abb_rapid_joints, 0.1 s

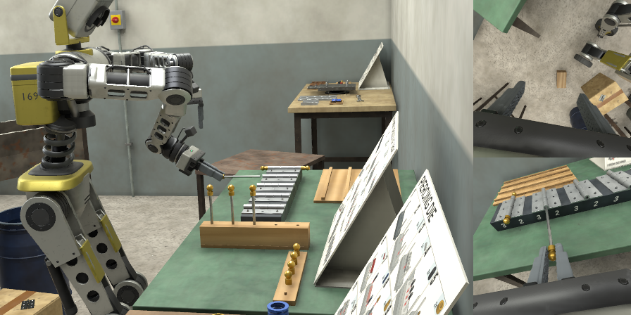R joints 86 -8 -131 103 31 -96 -39, 428 12 43, 85 -14 -51, -16 -99 0, 13. L joints 82 76 -83 134 -92 91 -15, 310 271 150, 0 0 -100, -96 -29 0, 88. Torso joints 432. Base. Camera 559 -1851 511, -4 98 -22, 100 3 -5
T_ROB_R: MoveAbsJ [85.7,-8.2,-131.1,103.0,30.7,-96.1,-39.0], vmax, fine, tool0;
T_ROB_R: g_MoveTo 13.0;
T_ROB_L: MoveAbsJ [82.4,75.8,-83.3,134.2,-91.6,90.8,-14.8], vmax, fine, tool0;
T_ROB_L: g_MoveTo 88.0;
Set_torso [431.9];
Set_base [0.0,0.0,0.0];

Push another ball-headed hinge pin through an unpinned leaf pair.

T_ROB_R: MoveAbsJ [86.0,-7.8,-131.0,102.7,30.7,-95.5,-39.3], vmax, fine, tool0;
T_ROB_R: g_MoveTo 0.0;
T_ROB_L: g_MoveTo 98.0;
Set_base [0.2,0.0,0.0];
